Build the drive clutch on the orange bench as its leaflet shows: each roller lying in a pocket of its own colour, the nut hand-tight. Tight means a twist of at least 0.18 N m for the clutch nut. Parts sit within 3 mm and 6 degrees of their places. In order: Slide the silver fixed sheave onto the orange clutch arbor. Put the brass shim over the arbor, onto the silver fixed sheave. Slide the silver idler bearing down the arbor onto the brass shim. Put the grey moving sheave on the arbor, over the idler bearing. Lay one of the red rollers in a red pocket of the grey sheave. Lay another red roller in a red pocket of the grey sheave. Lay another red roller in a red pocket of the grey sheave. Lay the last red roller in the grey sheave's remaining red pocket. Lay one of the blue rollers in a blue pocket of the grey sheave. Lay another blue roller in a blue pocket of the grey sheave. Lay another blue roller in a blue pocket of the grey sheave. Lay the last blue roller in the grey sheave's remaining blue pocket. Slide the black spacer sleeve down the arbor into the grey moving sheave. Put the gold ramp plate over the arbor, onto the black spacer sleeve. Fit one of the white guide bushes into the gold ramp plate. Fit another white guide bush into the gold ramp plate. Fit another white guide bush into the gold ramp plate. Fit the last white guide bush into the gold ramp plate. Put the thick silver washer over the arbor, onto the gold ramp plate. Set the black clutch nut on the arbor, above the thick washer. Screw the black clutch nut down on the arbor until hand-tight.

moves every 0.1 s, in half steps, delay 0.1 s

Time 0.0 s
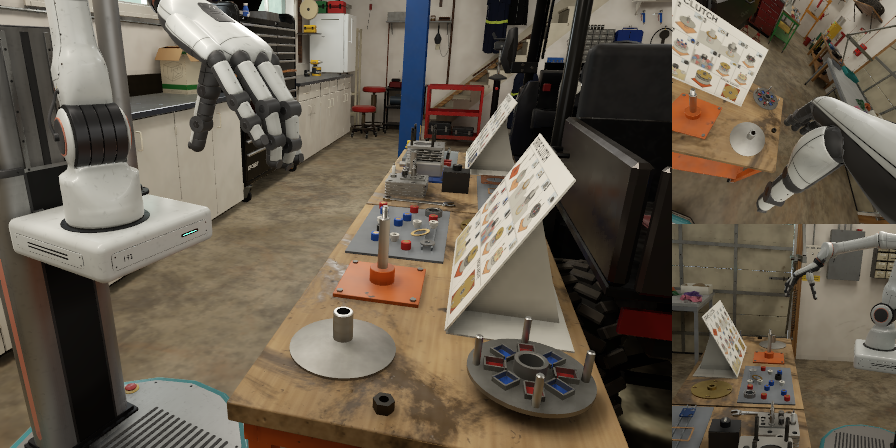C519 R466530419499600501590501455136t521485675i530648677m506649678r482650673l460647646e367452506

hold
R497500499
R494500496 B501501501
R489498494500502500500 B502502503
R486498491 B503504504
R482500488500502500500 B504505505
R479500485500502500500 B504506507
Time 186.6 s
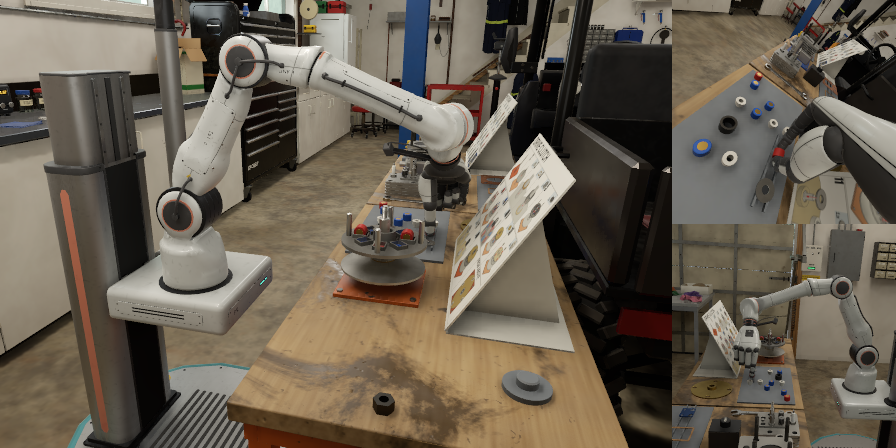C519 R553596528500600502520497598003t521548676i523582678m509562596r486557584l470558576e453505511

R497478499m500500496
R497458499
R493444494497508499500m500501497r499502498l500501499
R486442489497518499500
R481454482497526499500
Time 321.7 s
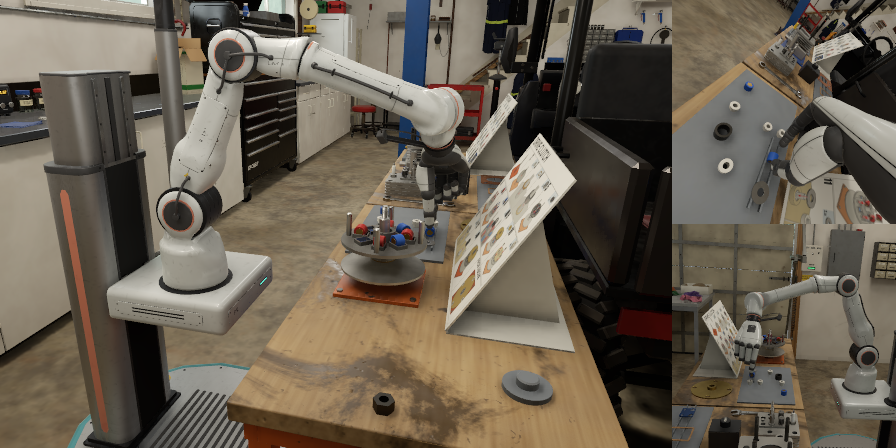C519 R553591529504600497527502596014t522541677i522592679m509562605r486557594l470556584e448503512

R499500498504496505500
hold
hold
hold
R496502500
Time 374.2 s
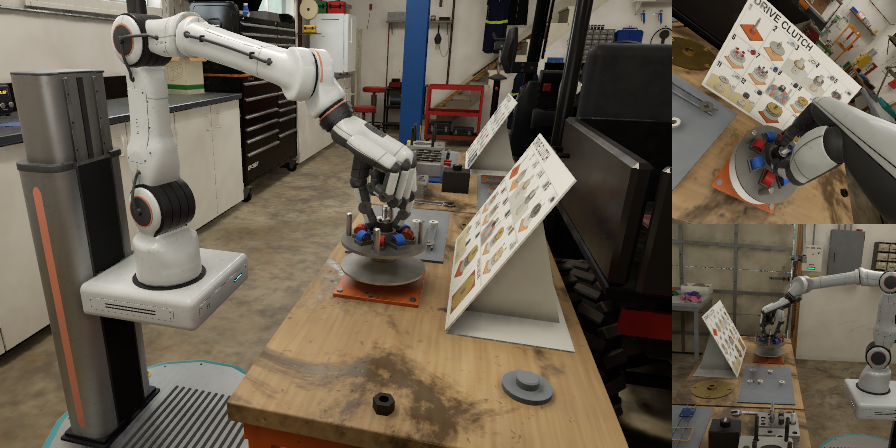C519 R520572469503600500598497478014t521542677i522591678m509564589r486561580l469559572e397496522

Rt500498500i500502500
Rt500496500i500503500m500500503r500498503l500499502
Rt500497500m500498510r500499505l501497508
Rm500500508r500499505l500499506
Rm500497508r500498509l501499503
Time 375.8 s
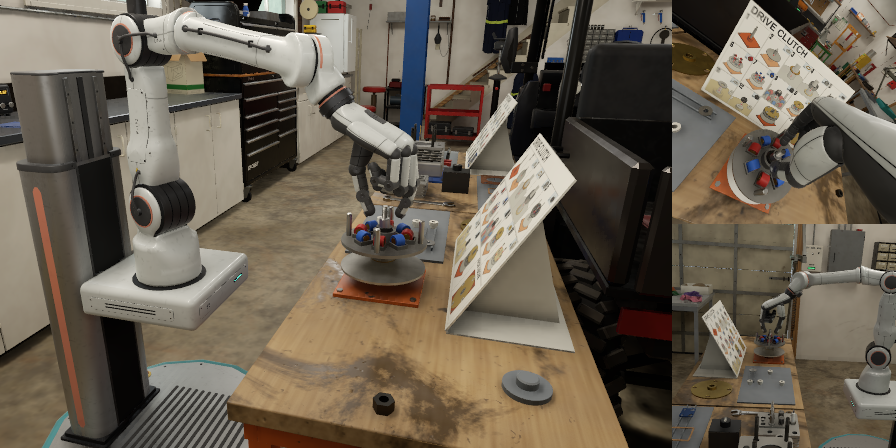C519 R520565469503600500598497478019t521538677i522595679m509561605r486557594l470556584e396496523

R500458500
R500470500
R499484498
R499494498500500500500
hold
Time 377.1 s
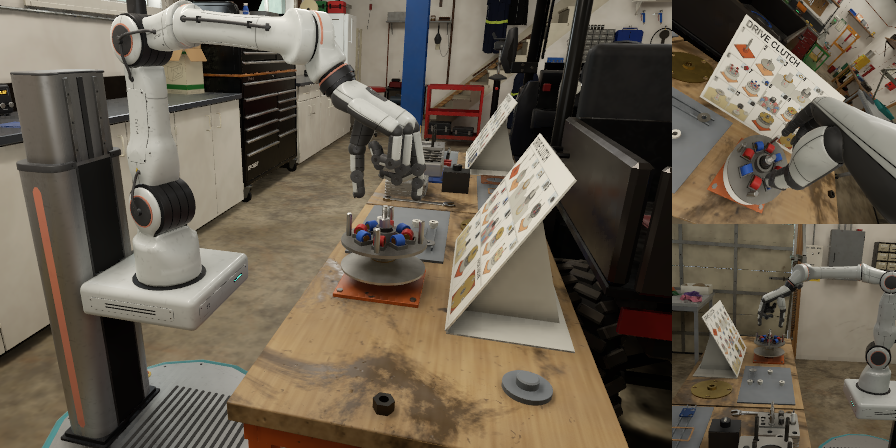C519 R520557469503600500598497478072t521509680i526628682m507576653r486557594l470556584e396496523

R498498501t500488497m503539504
Rm502518499
hold
R502500504t500504501i500497501m500495500
R511500519t500510501i500491500m500487500
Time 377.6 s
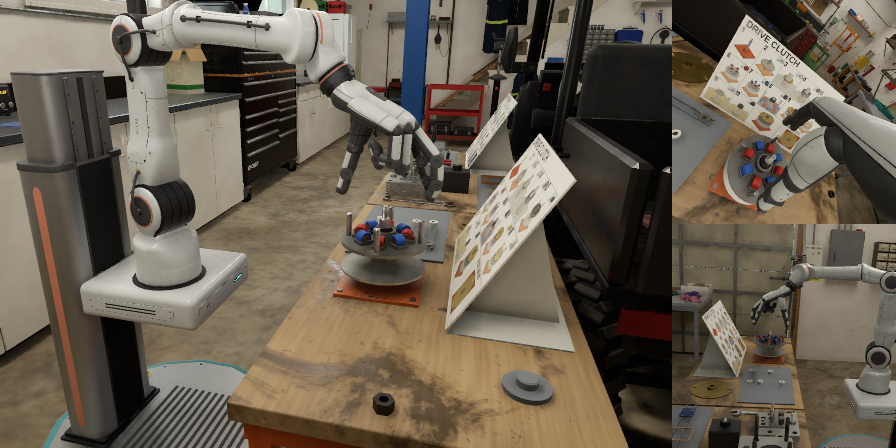C519 R520557469503600500598497478136t521485675i534647678m509649678r486557594l470556584e396496523

R524500537t500512501i500489500m500487500
R537500556t500513500i500491499m500488500
R548500570501498502500t500511500i500491500m500488500
R553500577t500512500i500488500m500488500
R554502579t500513500i500488500m500488500
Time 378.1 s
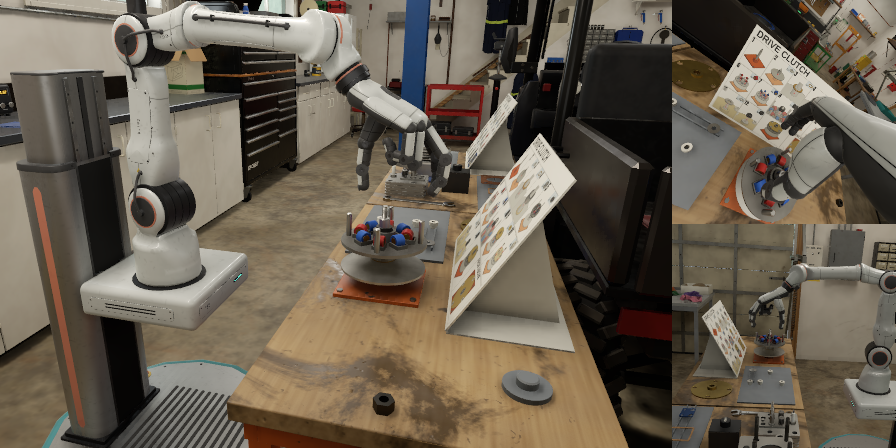C519 R527557478502600500598498478112t521500677i533634678m509632678r486557594l470556584e398496522

R552500579500498500500t500512500i500489500m500488500
R551502576t500510500i500488500m500488500
R553506577t500510500i500488500m500488500
R553512572t500509500i500488500m500488500
R557516571t500509500i500489500m500495500
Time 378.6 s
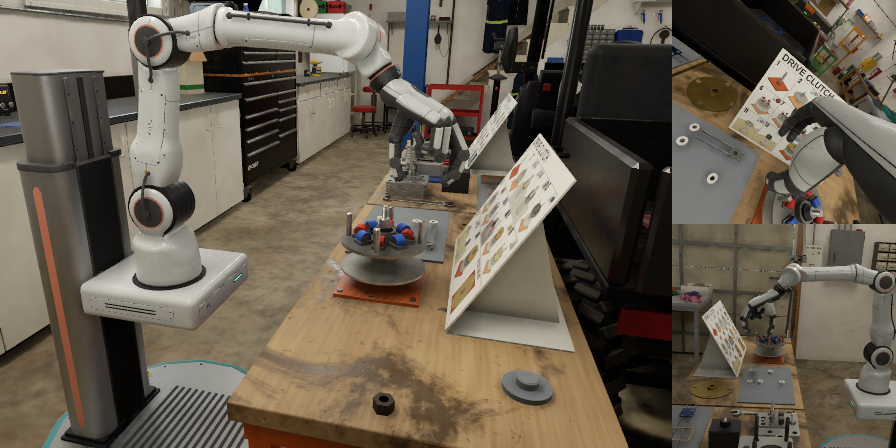C519 R543558502500600499598499479071t521519677i533613678m509610678r486557594l470556584e408496520

R559518570t500508500i500495500m500496500
R559518570t500503500i500497500
R558518568t500503500
R558520568i500497500m500499500
R558520568t500506499i500496499m500497499r500500497l500500498
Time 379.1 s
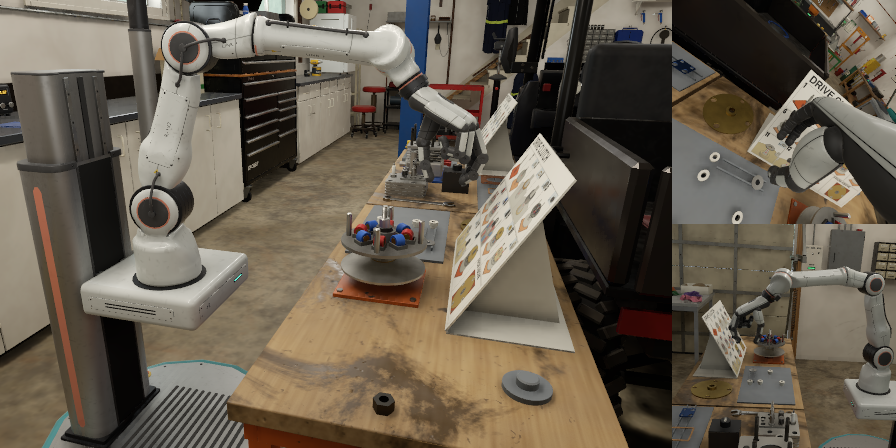C519 R560563521500600499598500479053t521529677i533603678m509603678r486557594l470556584e423499522

R558520568t500502500i500499500m500499500r499500500l500500501
R557518566t500500501i500501500r500500501l500500501
R560520567t500498501m500501501
R560520563t500499500m500501500
R565528554
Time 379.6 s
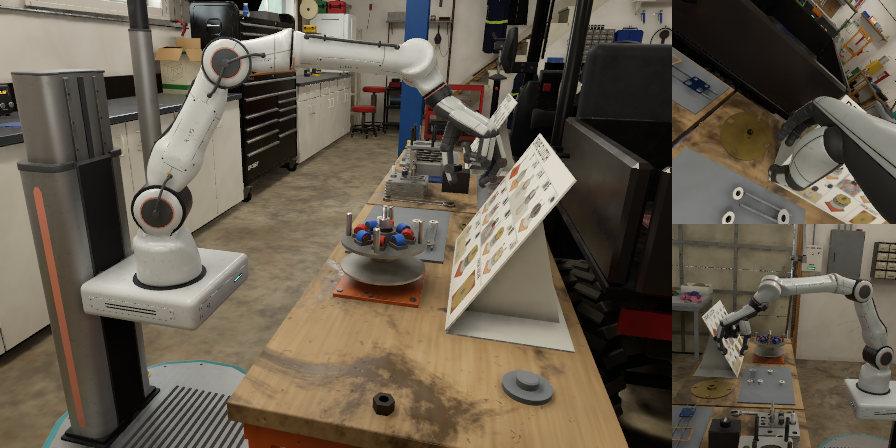C519 R575569538500600499598500479049t521531677i533601678m509601678r486557594l470556585e440507528

R565536540
R566548524
R561556509
R539562499501500497500
R519562498
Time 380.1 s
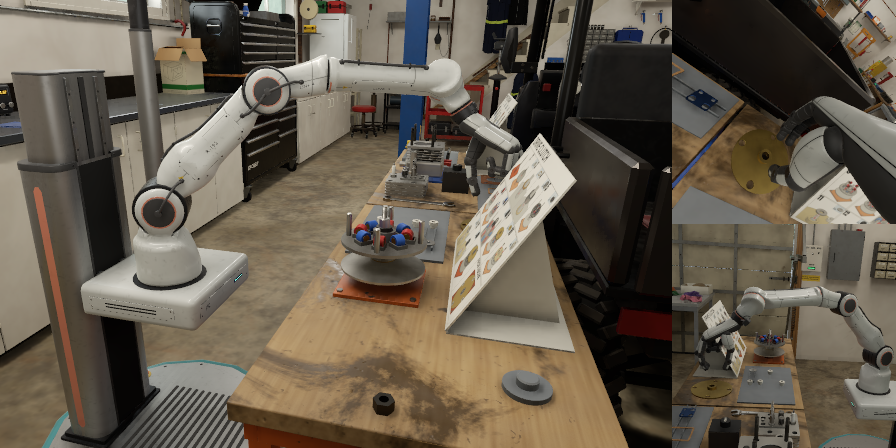C519 R593579550500600499598500480050t521531677i533602678m509602678r486557594l470556585e459522533

R505546496
R499534494
R497514495
hold
hold
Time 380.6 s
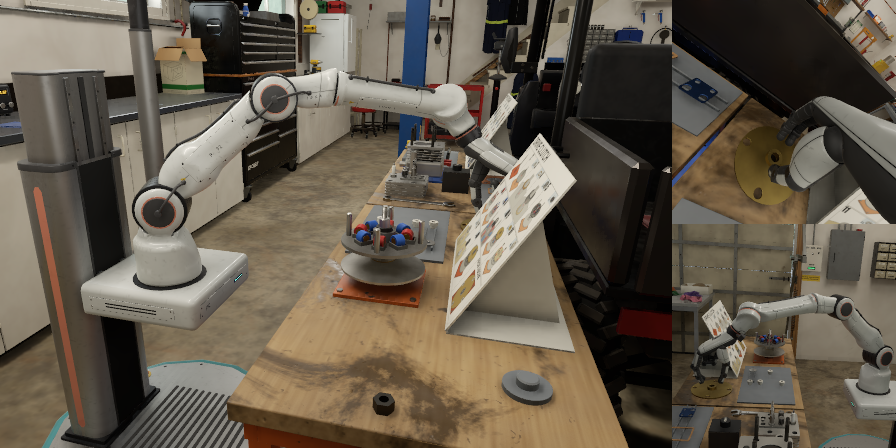C519 R597593550501600500598499480050t521531677i533602678m509602678r486557594l470556585e461524534

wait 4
R497496497
hold
hold
hold
R497498499
R497502499
R497506499
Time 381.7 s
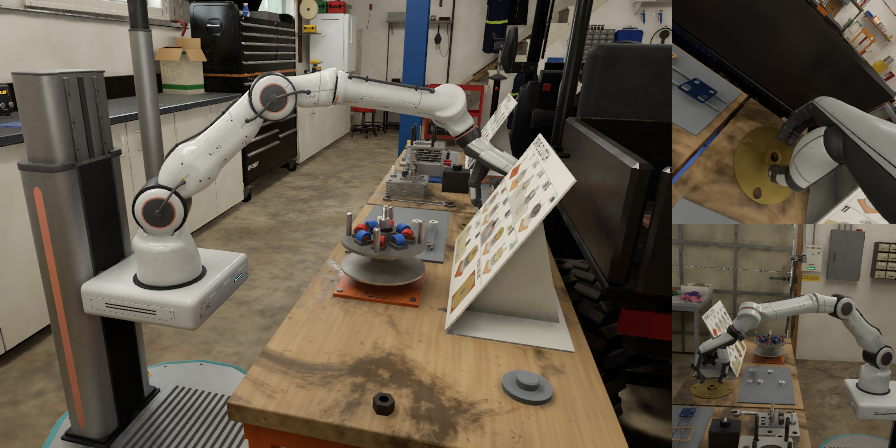C519 R597593550501600500598499479050t521531677i533602678m509602678r486557594l470556585e461524533

R497508499
R497506499
R497506497
R497506497
R497508499
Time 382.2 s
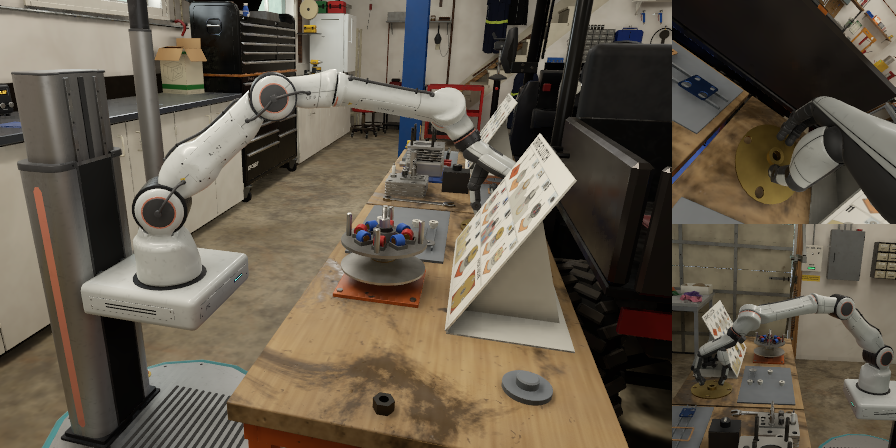C519 R596595550501600500598499480050t521531677i533602678m509602678r486557594l470556585e461524533

R497506499
R497506499
R499506498500500500500
R499508498
R497506499
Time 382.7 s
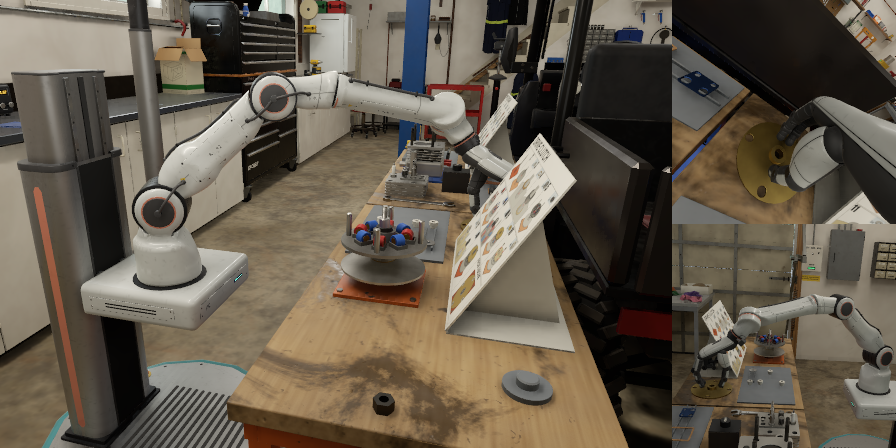C519 R596598550501600500598499479050t521531677i533602678m509602678r486557594l470556585e461524534

R497502499
R497498499
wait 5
Rt500505500i500496500m500495500
hold
Rt500505500i500496500
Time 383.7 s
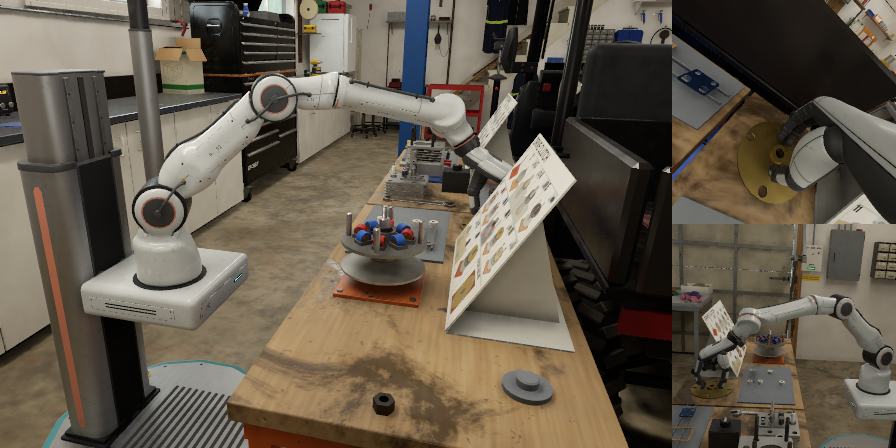C519 R596598550501600500598499479045t521533677i533600678m509600678r486557594l470556585e461524534

Rt500504500i500495500m500495500
Rt500504500
Rt500504500i500495500m500495500
Rt500505500i500495500m500495500
Rt500505500i500495500m500495500
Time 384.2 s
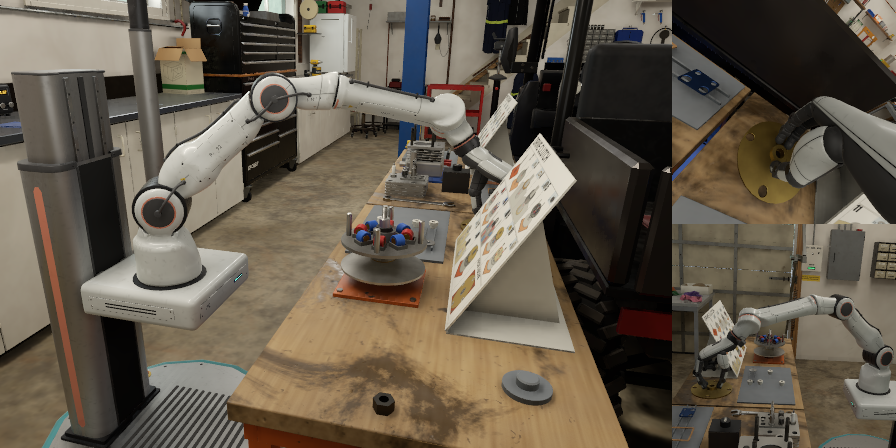C519 R596598550501600500598499479033t521538677i533593678m509593678r486557594l470556585e461524534

Rt500500499i500495500m500495500
Rt500506498i500498499m500498499r500500499
Rt501518495i499493498m500493497r500500496l501500497
Rt503531491i498489496m499489495
Rt503534489i498486495m499486494r500500496l501501496
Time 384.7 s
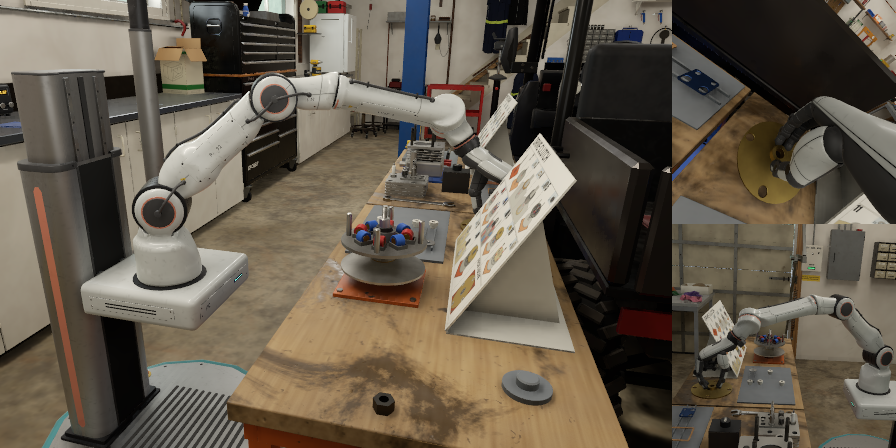C519 R596599550501600500598499479028t521540676i534589678m509590678r486557592l470556583e461524534

Ri498485495r500500496l501501496
Rm500485494r500500496
Rr500501496l500501497
Rr500501496l500501497
R497500499
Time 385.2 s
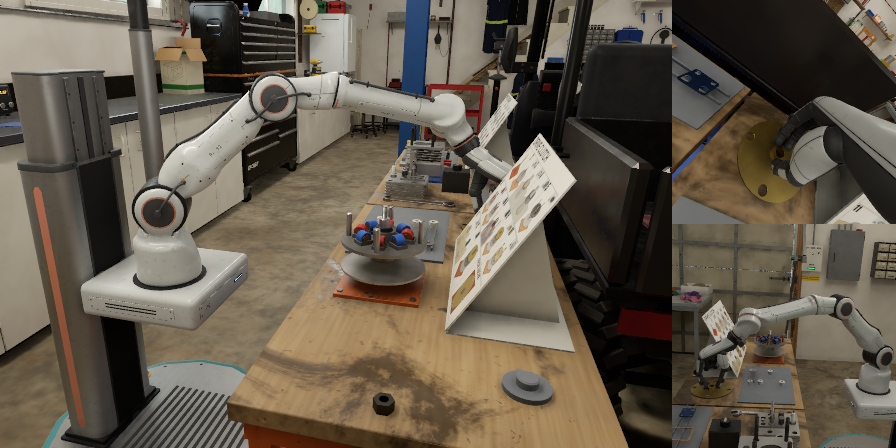C519 R596598550501600500598499479026t521542676i534589678m509589677r486557586l470557578e461524534

Rr499501496l500501497
hold
Rr499501497l500501497
hold
Ri497484495r500502498l500501498
hold
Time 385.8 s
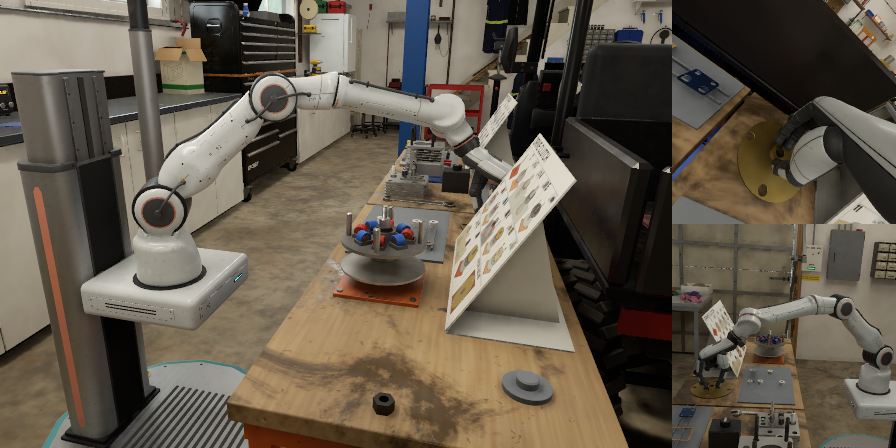C519 R596598550501600500598499479026t521542676i534589678m509589677r486559580l469559573e461524534

R499498498
hold
hold
R497500499
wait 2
R497496499
R497494499
R499488498
R499484498
R499480498
